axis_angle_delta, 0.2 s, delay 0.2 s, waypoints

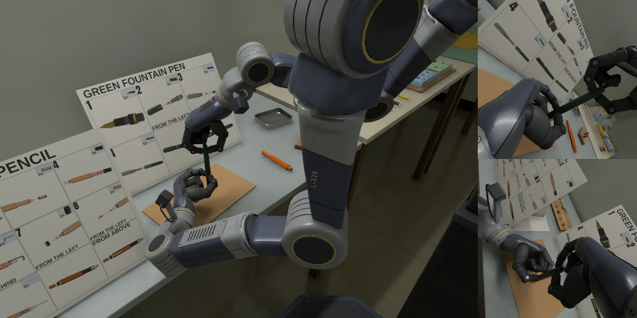R 411 169 166, -1 -2 -100, 68 74 -2, 1, tips 18 34 105, 21 57 107, 6 43 73, -10 40 65, -21 39 58. L 408 159 98, 4 -100 5, -99 -4 10, 0, tips 18 -35 106, 19 -56 108, 6 -45 63, -10 -43 57, -20 -38 54. Base. Camera -101 520 611, 60 -53 -60, -66 -75 0

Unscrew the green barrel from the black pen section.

right position: 0.1 0.2 0.0; rotation: 0.01 0.02 1.00 32.3; gripper: 0.0; thumb: 0.2 1.8 -1.0; index: 0.1 -1.7 -1.1; middle: 0.0 0.0 -0.4; ring: 0.0 0.0 -0.4; little: 0.1 0.1 -0.3
left position: 0.1 0.0 -0.1; gripper: 0.0; thumb: 0.2 -1.8 -1.1; index: 0.3 1.7 -1.2; middle: 0.0 0.0 0.1; ring: 0.0 0.1 0.0; little: 0.1 0.0 0.0
base: 0.0 0.0 0.0
